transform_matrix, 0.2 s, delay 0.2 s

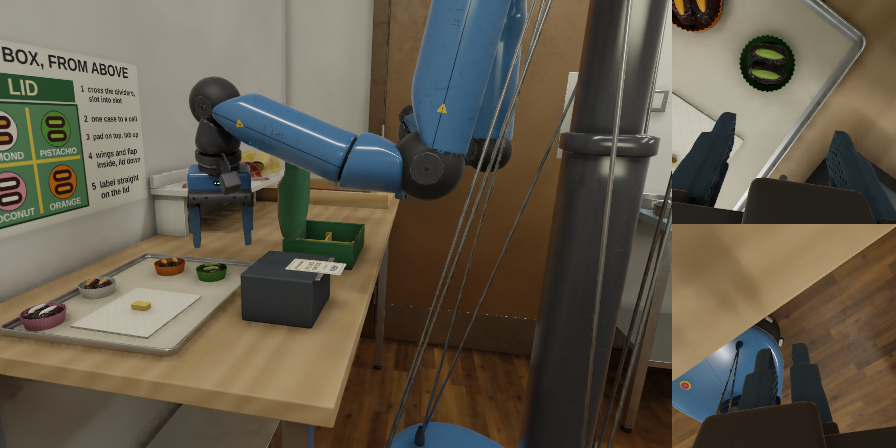R 295 -427 880, 8 -2 -100, -26 -97 0, 14. L 464 225 896, 12 -18 -98, -82 -57 0, 72. Base. Camera 41 814 1100, 34 -91 -24, -94 -35 3
right matrix: 0.962 -0.260 0.083 0.295 -0.259 -0.966 -0.020 -0.427 0.085 -0.002 -0.996 0.880; gripper: 0.014
left matrix: 0.556 -0.823 0.121 0.464 -0.802 -0.569 -0.183 0.225 0.219 0.004 -0.976 0.896; gripper: 0.072
base: 0.000 0.000 0.000

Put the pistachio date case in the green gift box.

right matrix: 0.962 -0.260 0.082 0.295 -0.259 -0.966 -0.020 -0.427 0.085 -0.002 -0.996 0.880
left matrix: 0.519 -0.848 0.109 0.506 -0.830 -0.530 -0.172 0.204 0.203 -0.001 -0.979 0.866; gripper: 0.068
